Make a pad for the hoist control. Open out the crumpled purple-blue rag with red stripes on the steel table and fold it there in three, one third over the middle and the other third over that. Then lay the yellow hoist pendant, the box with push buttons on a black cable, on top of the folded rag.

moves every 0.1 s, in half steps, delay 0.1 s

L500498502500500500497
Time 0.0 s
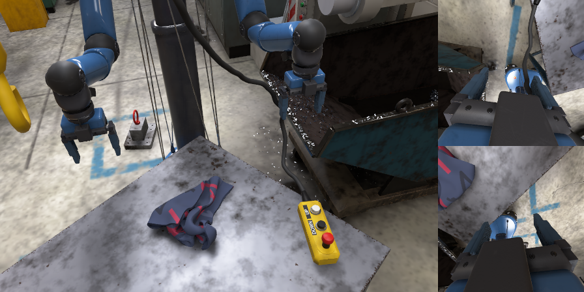C542 R413651412500600500402500479094e407613489 L551651446500600500402500479094e525615518

R502498498498494500500 L502498500498498500500
R507498495498486500496 L506496501496494499490
R514498488496472497500 L512492502494490499500
R522496480494456497500 L518488503494484499483
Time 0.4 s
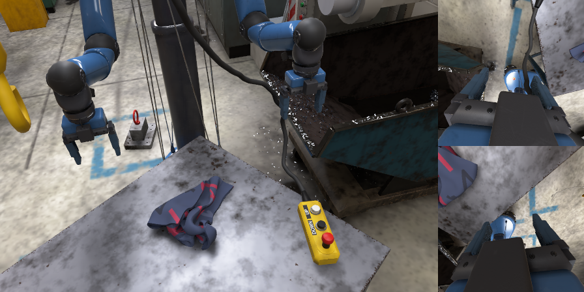C542 R415651410501600499405500468090e407613488 L552650446501600497403500474084e525616519

R527496476492446497500 L522484504494478499500
R529496475490442498495 L524482502494478497492
R529494473488442498500 L524482502494478499500
R529496473488442498497 L524482502496476499493
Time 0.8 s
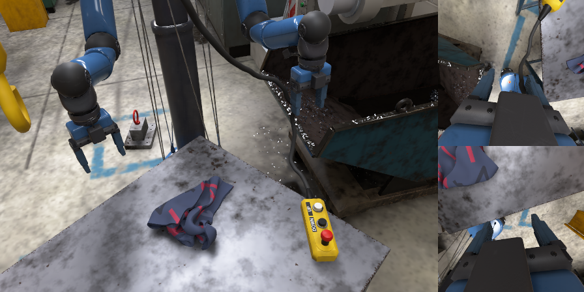C542 R421650404505600493428498431085e409611486 L557647446503600493409500459069e527616520

R529496473488442500500 L524482502496478499500
R529494473487440502497 L522482504494480499496
R527494474486440501500 L518486503494480499500
R527496474485442503497 L511488504494482499500
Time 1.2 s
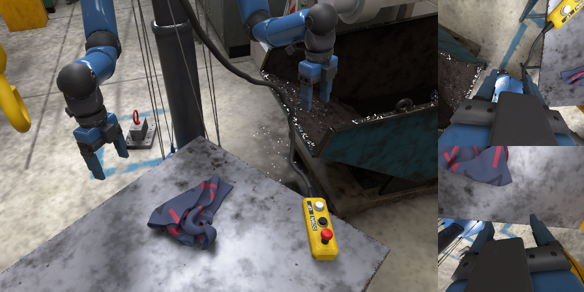C542 R427649398509599487466490407079e411609483 L562643447505599490417498444058e528616520

R529496473485442503500 L507488505494484499500
R530496471485442505500 L505488505496486499497
R527496473485442505500 L503488505496486501500
R527496473484442507495 L503488505494486501500
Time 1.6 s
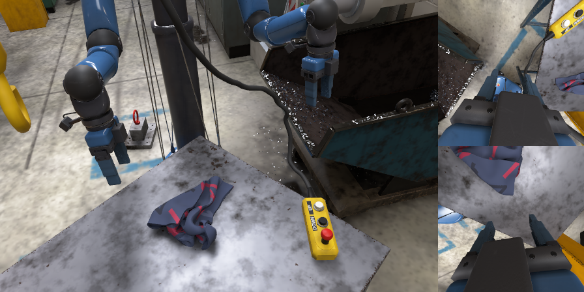C542 R434649392512597480510479403076e413607481 L563641448506599487424496435055e528616521

R529494473484444507500 L505490507494488499500
R529494477484448507500 L505490507496488499497
R522496482485458505500 L503492505496490499500
R515498486489470504500 L502494502496494499500
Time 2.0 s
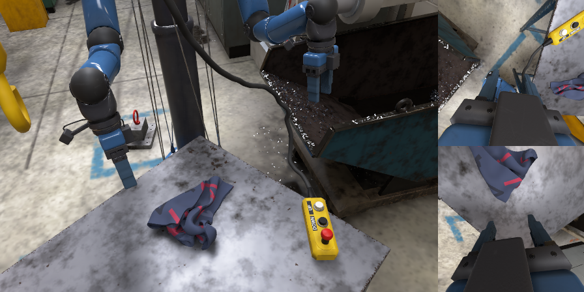C542 R439648387516595475547470417071e415605479 L564639449508598483430494428052e528617523

R508498491493484503500 L500496502498496500500
R503498496498494502500
hold
hold
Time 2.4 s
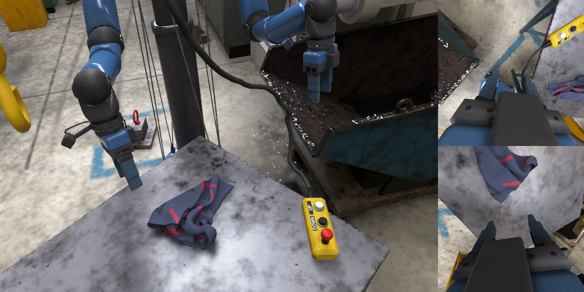C542 R441648385516595474554469422071e415604478 L564638449509598483432493427052e528617523

hold
hold
hold
hold
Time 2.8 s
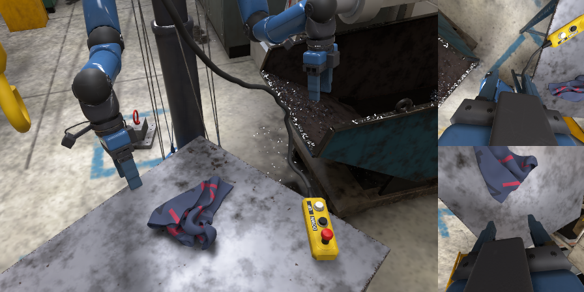C542 R441648386516595474554469422071e415604478 L564638449509598483432493427052e528617523

hold
hold
hold
hold
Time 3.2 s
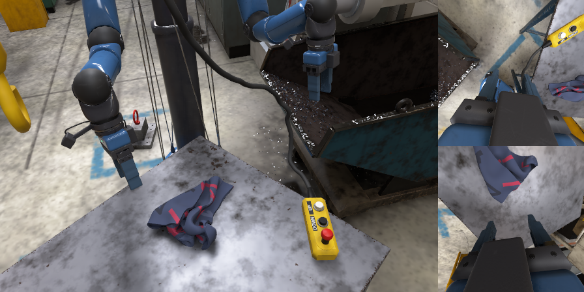C542 R441648386516595474554469422071e415604479 L564638449509598483432493427052e528617523

hold
hold
hold
hold
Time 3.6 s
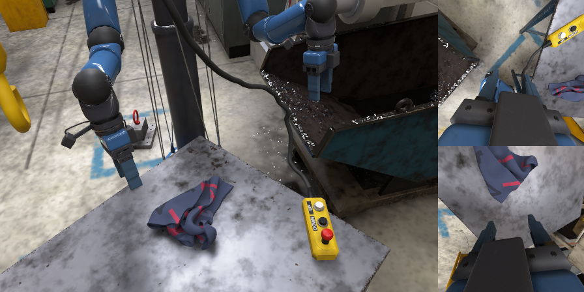C542 R441648386516595474554469422071e415604479 L564638449509598483432493427052e528617523

hold
R502498500502508498500 L494502511
R506498499503516496500 L487506526498500500497
R513496498505528493500 L476510544494500499500
R519496497508540489500 L464514561492500499500
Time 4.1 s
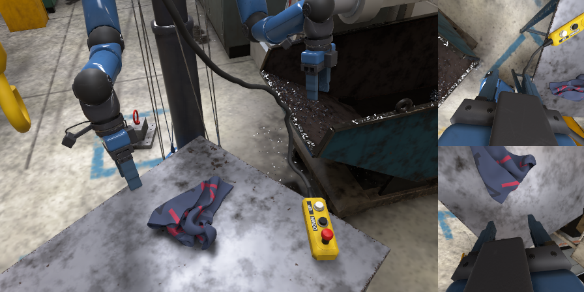C542 R441648385516595474546469417071e416603478 L562639453509598481432492427052e525621529

R521494498508546489500 L454518563494500499500
R521494498506548489503 L444518553494500499500
R521494496506548487500 L429518532496500501500
R521496496508546487504 L417520511
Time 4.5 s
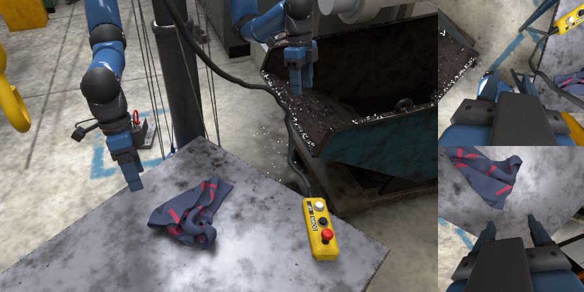C542 R446647385515595474511472405071e419601476 L551643465510597476432489428049e516627543

R521498496508546489500 L411520498501500504500
R521498494508546489505 L408520493
R519496495508544489500 L406520491501502504500
R519494497506544489500 L407518487501502506500
